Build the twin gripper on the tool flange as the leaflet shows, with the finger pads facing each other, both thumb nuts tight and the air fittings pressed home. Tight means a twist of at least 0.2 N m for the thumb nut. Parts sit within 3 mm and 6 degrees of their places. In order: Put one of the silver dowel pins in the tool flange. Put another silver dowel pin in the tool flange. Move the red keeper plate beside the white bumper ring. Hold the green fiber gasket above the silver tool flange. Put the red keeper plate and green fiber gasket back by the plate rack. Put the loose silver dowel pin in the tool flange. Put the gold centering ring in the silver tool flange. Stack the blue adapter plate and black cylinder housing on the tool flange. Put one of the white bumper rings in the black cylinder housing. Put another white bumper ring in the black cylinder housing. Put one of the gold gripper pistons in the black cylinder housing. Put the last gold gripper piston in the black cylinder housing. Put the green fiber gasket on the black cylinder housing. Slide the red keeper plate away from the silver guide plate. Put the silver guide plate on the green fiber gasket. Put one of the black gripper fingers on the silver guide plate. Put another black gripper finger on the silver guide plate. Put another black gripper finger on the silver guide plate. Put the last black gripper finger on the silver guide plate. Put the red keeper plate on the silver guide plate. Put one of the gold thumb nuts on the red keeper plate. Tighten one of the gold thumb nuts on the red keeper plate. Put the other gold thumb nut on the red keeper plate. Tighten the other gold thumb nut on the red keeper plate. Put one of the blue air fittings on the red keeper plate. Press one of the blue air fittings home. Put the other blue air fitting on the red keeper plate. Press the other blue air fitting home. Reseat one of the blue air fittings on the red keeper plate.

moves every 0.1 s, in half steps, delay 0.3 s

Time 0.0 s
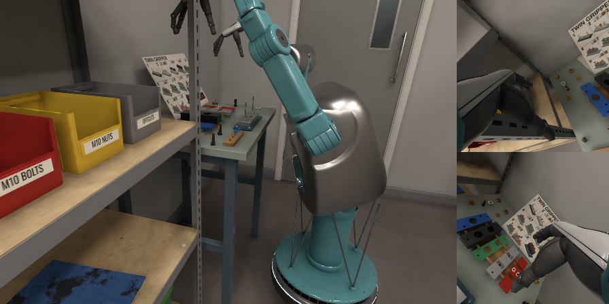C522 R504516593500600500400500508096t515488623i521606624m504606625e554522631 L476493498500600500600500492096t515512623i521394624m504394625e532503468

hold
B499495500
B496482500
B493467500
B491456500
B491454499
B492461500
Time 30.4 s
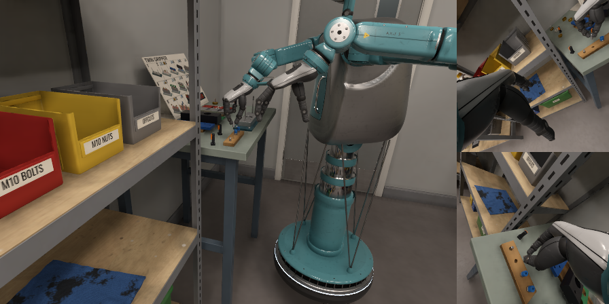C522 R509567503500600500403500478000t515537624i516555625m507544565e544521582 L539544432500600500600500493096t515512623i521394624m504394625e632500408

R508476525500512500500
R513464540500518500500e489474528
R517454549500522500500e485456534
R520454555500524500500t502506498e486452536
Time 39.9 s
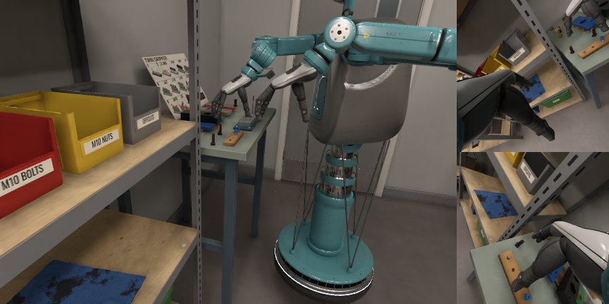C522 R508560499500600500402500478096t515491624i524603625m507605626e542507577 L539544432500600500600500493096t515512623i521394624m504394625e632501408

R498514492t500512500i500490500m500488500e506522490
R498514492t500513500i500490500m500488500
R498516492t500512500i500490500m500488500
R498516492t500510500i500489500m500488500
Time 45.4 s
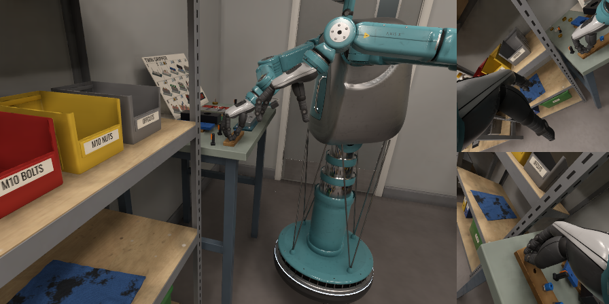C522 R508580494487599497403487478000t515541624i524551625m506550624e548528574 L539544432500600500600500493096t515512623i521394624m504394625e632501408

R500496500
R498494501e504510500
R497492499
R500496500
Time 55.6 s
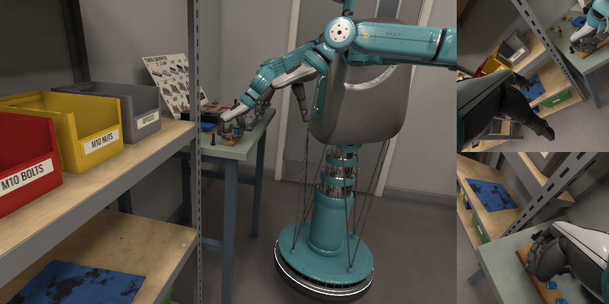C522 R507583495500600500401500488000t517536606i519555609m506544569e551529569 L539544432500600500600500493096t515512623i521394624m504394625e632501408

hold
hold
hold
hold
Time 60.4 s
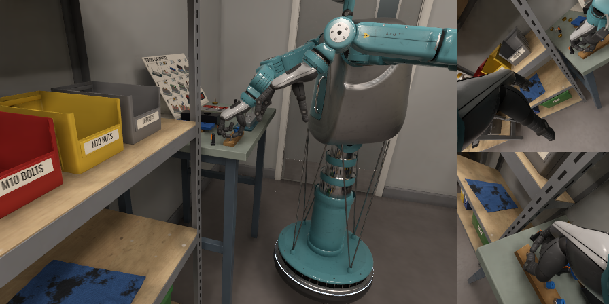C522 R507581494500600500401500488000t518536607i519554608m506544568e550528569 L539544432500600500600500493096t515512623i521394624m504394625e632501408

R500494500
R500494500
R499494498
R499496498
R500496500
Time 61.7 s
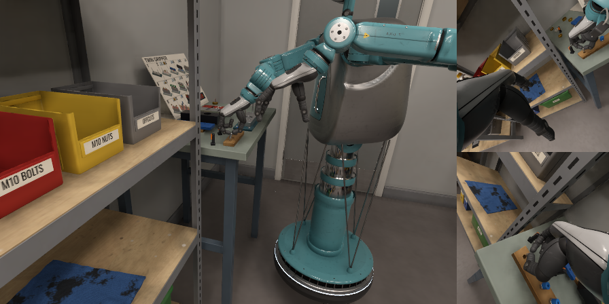C522 R507578494500600500401500488000t518536607i519554608m506544568e550526569 L539544432500600500600500493096t515512623i521394624m504394625e632501408

R503492505
R504484513500502500500
R507474519500506500500t501503498i500498499
R508468525500508500500
R510464531500508500500
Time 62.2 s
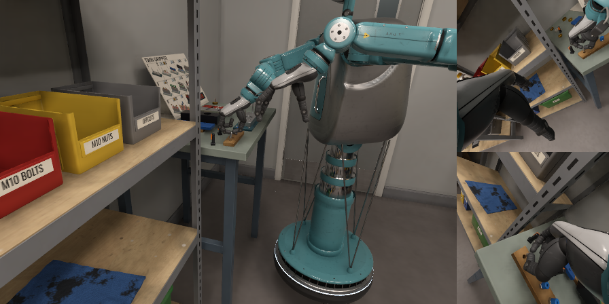C522 R507577495500600501401500488000t518536607i519554608m506544568e549526569 L539544432500600500600500493096t515512623i521394624m504394625e632501408

R511464537500510500500e484482532
R514462542500514500500e481468534
R514460549500516500500e480464536
R515460550501516497500e481458538
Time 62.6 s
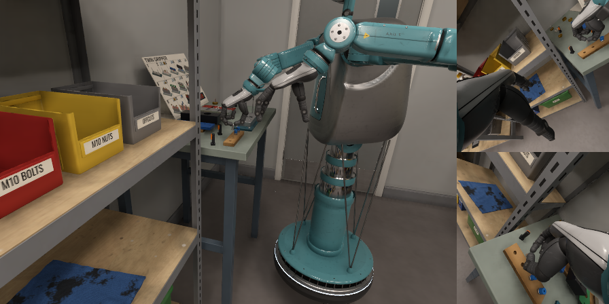C522 R509571500499600500400499493000t519536606i519554608m506544568e547525575 L539544432500600500600500493096t515512623i521394624m504394625e632501408

R515460550501518497500e482448535
R516464552502520499500e485450534
R517472554502520499500e489456536
R518480556502520499500e490462536
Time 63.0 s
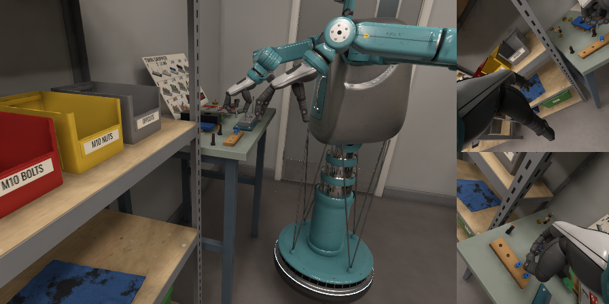C522 R512562510499600500400499504000t519536606i519554608m506544568e543517583 L539544432500600500600500493096t515512623i521394624m504394625e632500408

R520484555501520497500
R520488555501520497500e496472533
R522488554500520500500e498454532
R522488554500522500500e500446531
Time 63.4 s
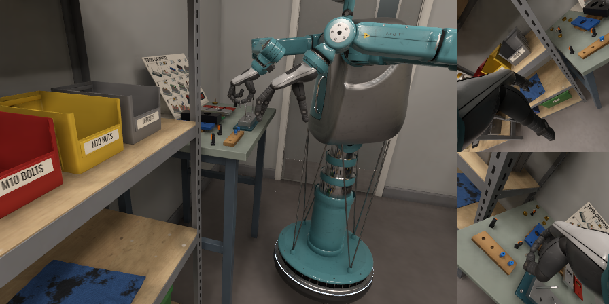C522 R516556522499600500402499518000t519536606i519554608m506544568e540508591 L539544432500600500600500493096t515512623i521394624m504394625e632501408

R521488552501522497500e502446528
R521494552501520497500e505448524
R521500552502520499500e507450523
R523508553502522499500e507462523
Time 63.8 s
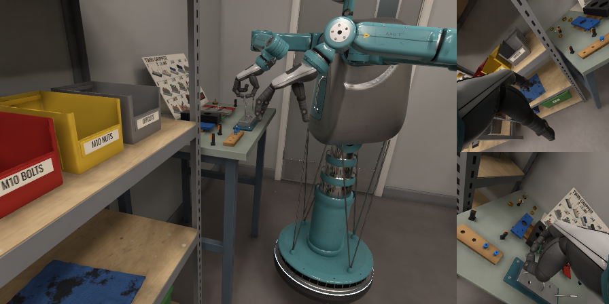C522 R520553534499600499406499533000t519536606i519554608m506544568e539499598 L539544432500600500600500493096t515512623i521394624m504394625e632501408

R524514550500520500500
R520524541500516500500
R515530531501512497500
R507538514
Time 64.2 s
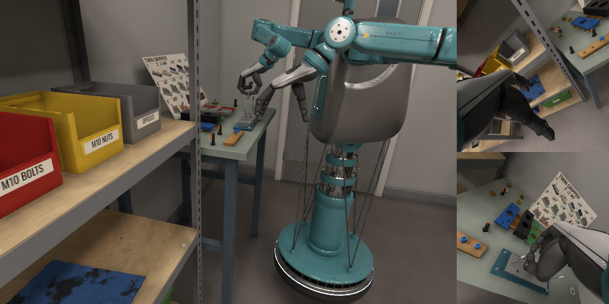C522 R525553545500600500412500548000t519536606i519554608m506544568e540489604 L539544432500600500600500493096t515512623i521394624m504394625e632500408

R502546504502502499500e496522491
R501548497
R500546496
R499536498
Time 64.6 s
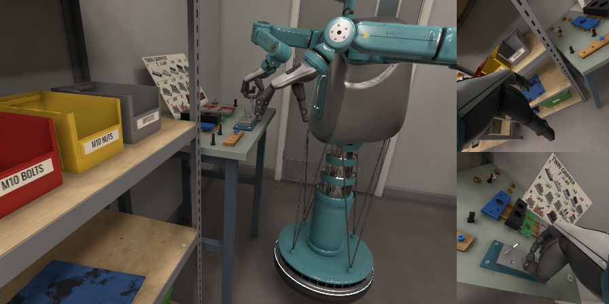C522 R528559552500600500417500555000t519536606i519554608m506544568e540493608 L539544432500600500600500493096t515512623i521394624m504394625e632500408

R500526500
R501522502
R500522500
R500518500
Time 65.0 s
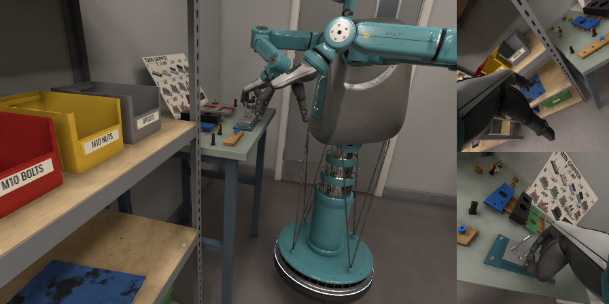C522 R528569552500600500417500556000t519536606i519554608m506544568e540498605 L539544432500600500600500493096t515512623i521394624m504394625e632501408

R500512500
R500506500t499502499i500498500
hold
hold
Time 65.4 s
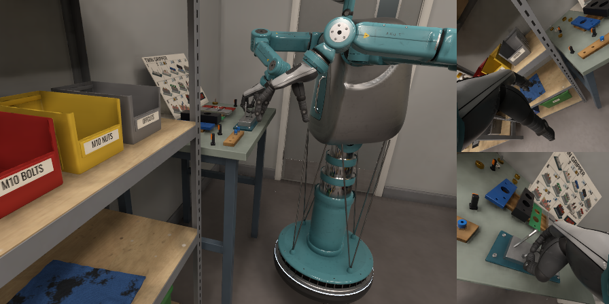C522 R529574552500600500417500556000t519536606i519554608m506544568e539501605 L539544432500600500600500493096t515512623i521394624m504394625e632501408

hold
R498502501497500499500
R498504501496500495500
R498506501496500495500
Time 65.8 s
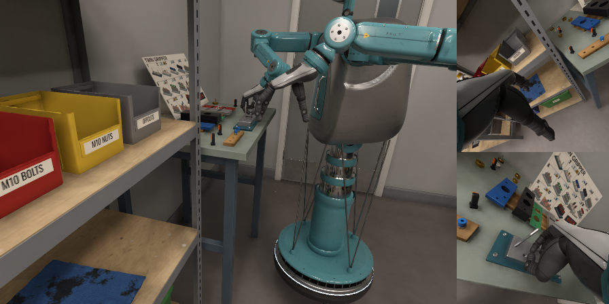C522 R528574552500600500417500555000t518536606i519554609m506544568e539502605 L539544432500600500600500493096t515512623i521394624m504394625e632501408

R498506501496500495500
R496506502497500495500
R496506502497500495500
R498504501496500497500
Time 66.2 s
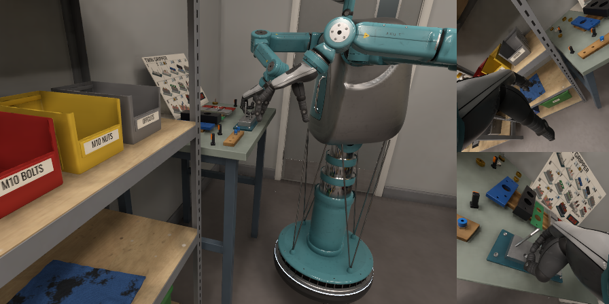C522 R528575552502600498417503555000t518536606i519554609m506544568e540502606 L539544432500600500600500493096t515512623i521394624m504394625e632501408

hold
hold
hold
R498500501
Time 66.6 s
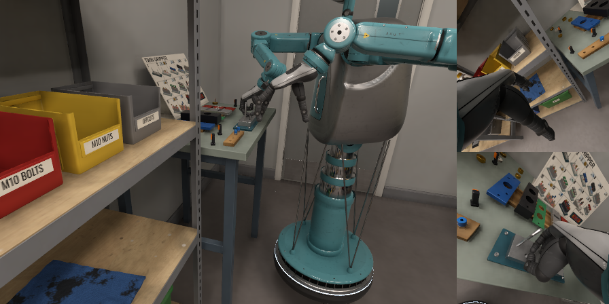C522 R528576552506600496417507555000t518536606i519554609m506544568e540503608 L539544432500600500600500493096t515512623i521394624m504394625e632501408

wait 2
R501502502
R501504502
R500504500
R500504500
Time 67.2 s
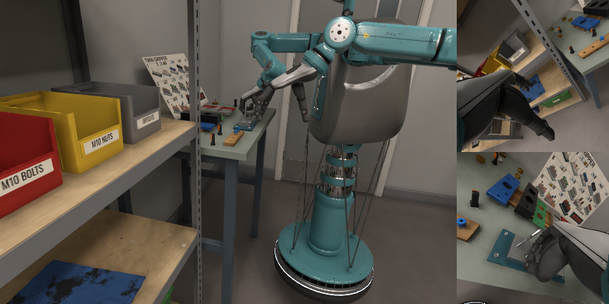C522 R528576552505600495417507555000t518536606i519554609m506544568e540503609 L539544432500600500600500493096t515512623i521394624m504394625e632501408

hold
R500502500
hold
hold
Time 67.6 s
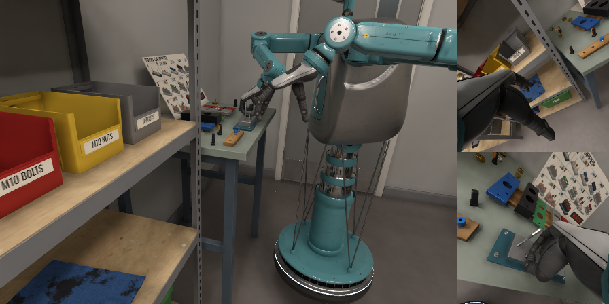C522 R528577552505600495417507555000t518536606i519554609m506544568e540504609 L539544432500600500600500493096t515512623i521394624m504394625e632501408

hold
R500502500
R500504500
R500504500
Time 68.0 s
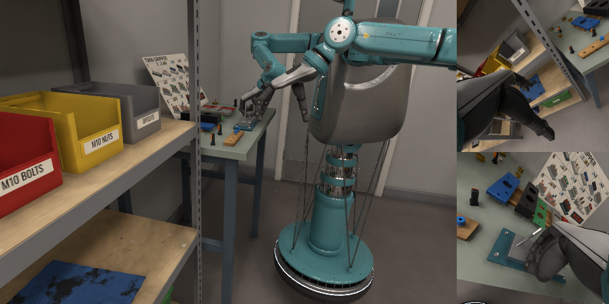C522 R528577552505600495417507555000t518536606i519554609m506544568e540504609 L539544432500600500600500493096t515512623i521394624m504394625e632501408

R500504500t501503499i501497498e500496496
R500506500
hold
R500502500
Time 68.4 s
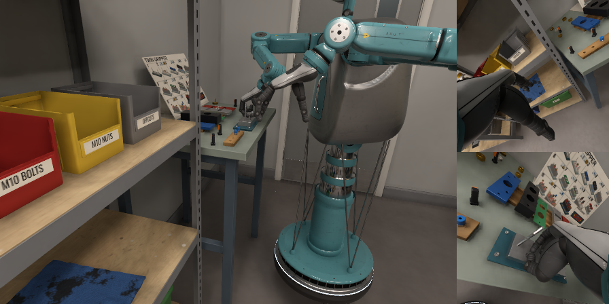C522 R528578552506600495417507555000t518536606i519554609m506544568e540504609 L539544432500600500600500493096t515512623i521394624m504394625e632501408

hold
hold
Rt500501499i500499499
Rt499500500i500499500
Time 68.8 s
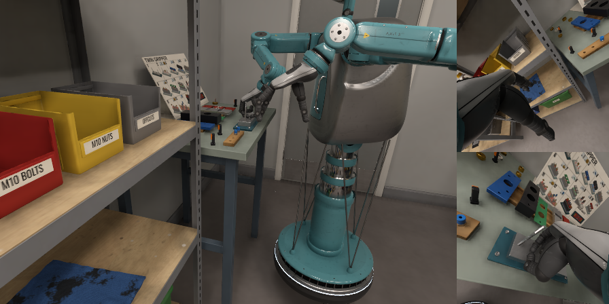C522 R528579552506600495417507555000t518536606i519554609m506544568e540504608 L539544432500600500600500493096t515512623i521394624m504394625e632500408

Rt500499500i500501500
Rt500498500i500502500
Rt501497500i500503500
Rt500496500i499505500m500500501
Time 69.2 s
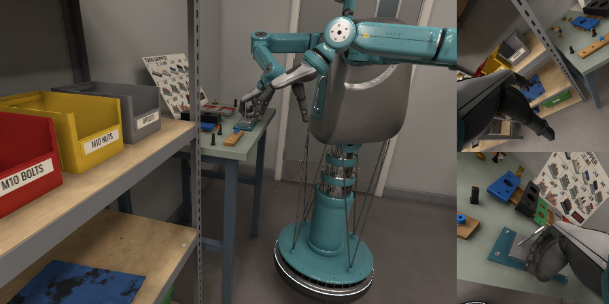C522 R528579552505600495417507555000t518536606i519554609m506544568e540504608 L539544432500600500600500493096t515512623i521394624m504394625e632500408

Ri499507500m500500503
Rt500499500m500500504
Rm500499503
Ri500501499m500500503
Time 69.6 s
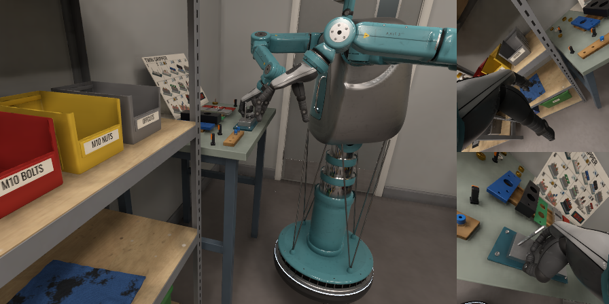C522 R528579552506600495417507555004t518532606i519559608m506544569e540504608 L539544432500600500600500493096t515512623i521394624m504394625e632500408

hold
hold
R500492500
R500484500t499500500
R500480500
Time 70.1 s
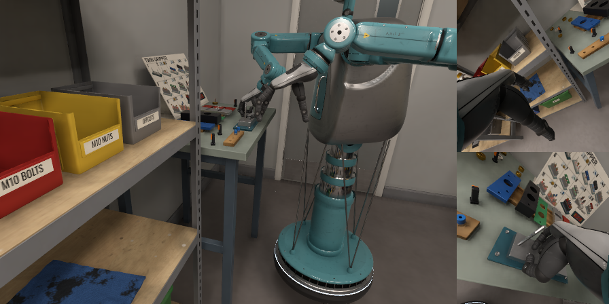C522 R528579552506600495417507555006t518532606i518562608m506543574e540504608 L539544432500600500600500493096t515512623i521394624m504394625e632500408

R500478500
R500476500
R500472500
R500460500503500501500
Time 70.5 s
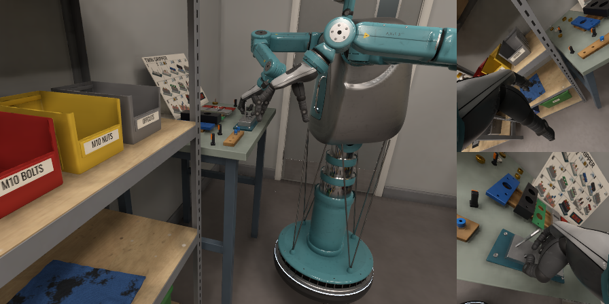C522 R528575552505600495417507555006t517532606i518562608m506544574e540502609 L539544432500600500600500493096t515512623i521394624m504394625e632500408

R500446500504500505500
R502440499504500505500e502458495
R503438501504500505500
R503438501504500505500
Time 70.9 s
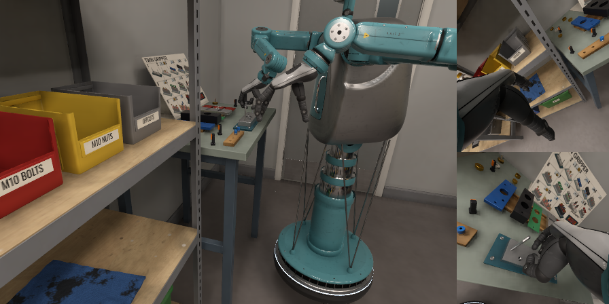C522 R528568553505600496417506555006t517532606i518562608m506544574e540499609 L539544432500600500600500493096t515512623i521394624m504394625e632500408

R502444499504500505500e508454494
R499466498 Le500500500
Re503484496
hold
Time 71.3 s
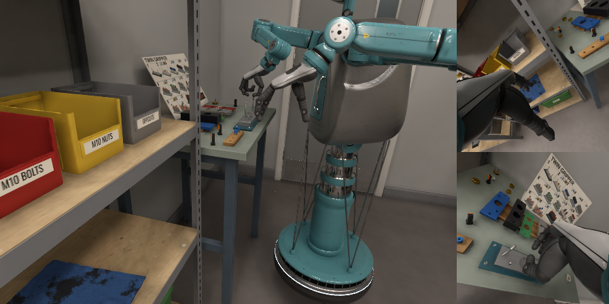C522 R528553553500600500417500555006t517532606i518562608m506544574e541487609 L539544432500600500600500493096t515512623i521394624m504394625e632500408

hold
R503502501
hold
Rt500499501i499501502m500500501
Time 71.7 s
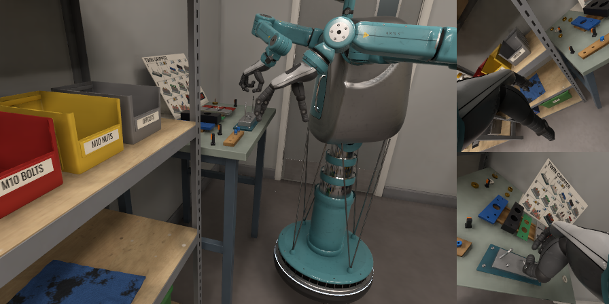C522 R528551553500600500417500556006t517532606i518562608m506544574e542485608 L539544432500600500600500493096t515512623i521394624m504394625e632500408

Rt501493509i499509512m499501510
Rt501480517i500525518m498514535
Rt501465516i504537514m497544548
Rt499467509i503531505m499558540
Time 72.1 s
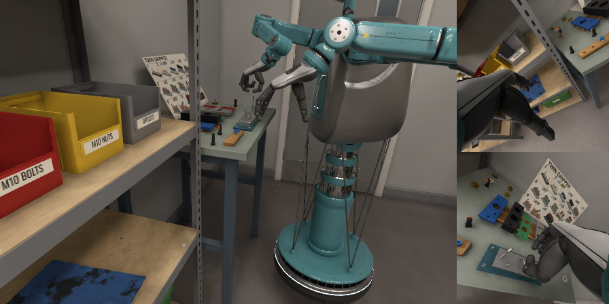C522 R528552553500600500417500556007t517532607i518563609m506543574e542485608 L539544432500600500600500493096t515512623i521394624m504394625e632500408

Rt499475501i506516500m502545518
Rt497488499i504507499m503524502
Rt498493499m502511499
hold
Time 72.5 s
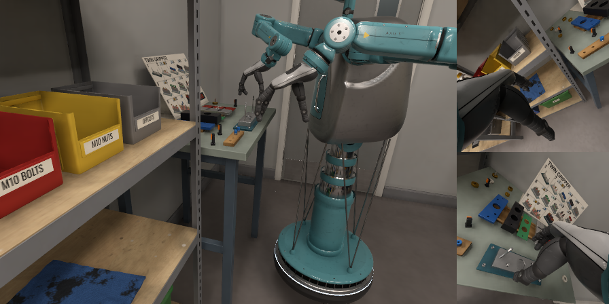C522 R528552553500600500417500556083t518497625i520601625m504589625e542485608 L539544432500600500600500493096t515512623i521394624m504394625e632500408

hold
hold
Ri500502499
hold
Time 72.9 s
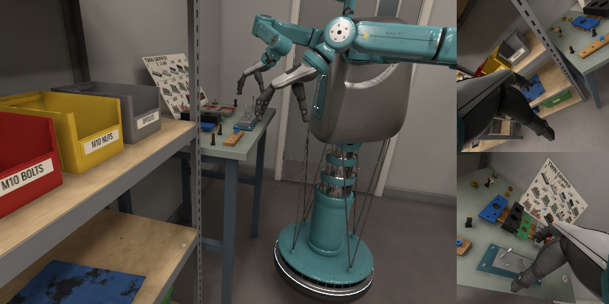C522 R528552553500600500417500556096t516488623i524604625m506606625e542485608 L539544432500600500600500493096t515512623i521394624m504394625e632500408

hold
R496498506500494500500t500509501i500497500m500495500
R492496515500488500500t500515502i500492500m500490500
R488494526500482500500t499515501i500492499m500488500
R485494534500476500500t499506500m500488500
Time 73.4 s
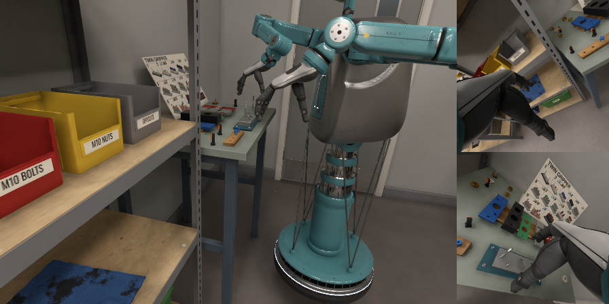C522 R528552553500600500416500555096t516488623i523602626m506606625e542485608 L539544432500600500600500493096t515512623i521394624m504394625e632500408

R484494536500474500500t500504500m500495500
R484494536500474500500t500501500m500499500
R483494535500474500500t500507500i500497500m500499500
R485494534500476500500t500501500m500497500
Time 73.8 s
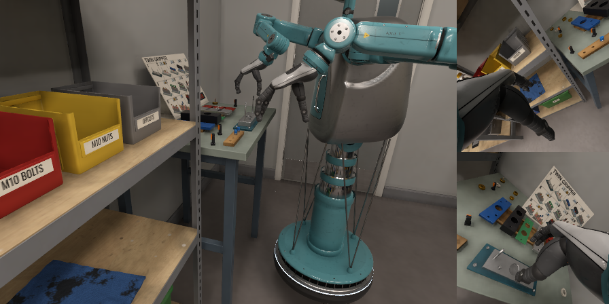C522 R525550559500600500409500542075t515502624i523592625m506592625e544484617 L539544432500600500600500493096t515512623i521394624m504394625e632500408

R487494528500480500500t500505500i500496500
R490496520500484500500t500498500i501499500
hold
R499500503
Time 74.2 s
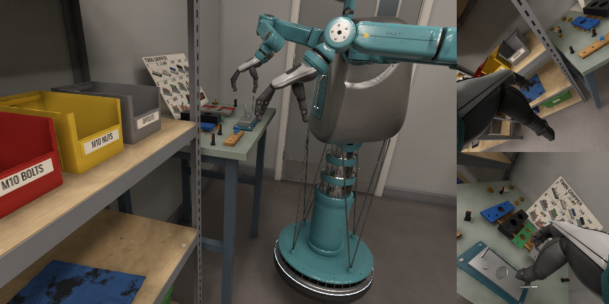C522 R522549566500600500403500524069t515506624i523590625m506590625e548483630 L539544432500600500600500493096t515512623i521394624m504394625e632500408

R500500500
hold
R498500501t500502500i500496500m500497500
R495502507500494500500t500503500i500497500m500498500
R490502516500486500500t501513500i499493501m500494500
R486504527500480500500t500501500i500499500m500499500
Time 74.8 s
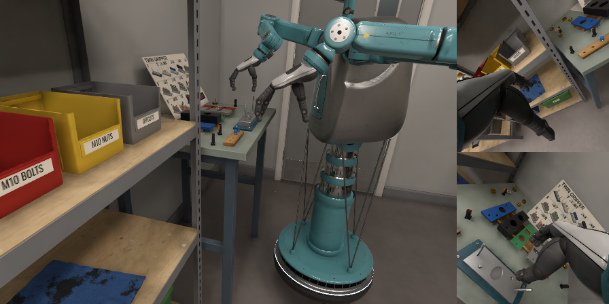C522 R521549568500600500402500519069t515505624i524589625m506589625e551484635 L539544432500600500600500493096t515512623i521394624m504394625e632500408

R482504533498476501500t500508500i499495500m500495500
R480506536498472501500t499496500i500502500m500501500
R478506537500470500500t500497500
R477504535500472500500e536504543
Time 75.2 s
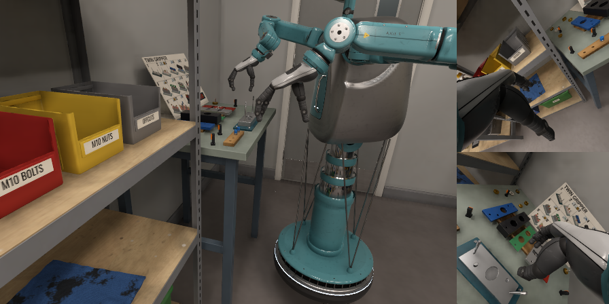C522 R519549571500600500400500510057t516512625i524584626m506585625e554485640 L539544432500600500600500493096t515512623i521394624m504394625e632500408

R477504535500472500500
R479506535500472500500
R480504536500472500500
R482506535500472500500
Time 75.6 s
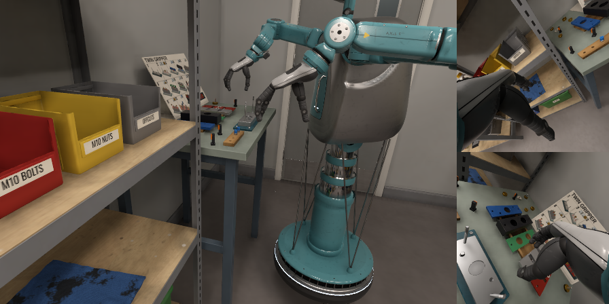C522 R514550579500600500401500488061t515509625i524585626m506585625e562487650 L539544432500600500600500493096t515512623i521394624m504394625e632501408

R479506535500472500500
R479508535500472500500e521502516
R479510535500472500500
R481514534500472500500
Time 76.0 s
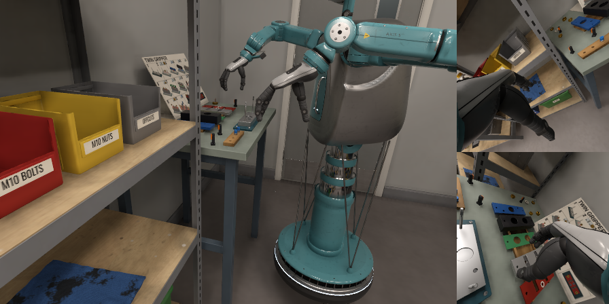C522 R509552588500600500406500465062t515508625i524585626m506585625e570489658 L539544432500600500600500493096t515512623i521394624m504394625e632501408

R482518531500472500500
R482518531500472500500
R483518528501470502500
R483518528501470502500
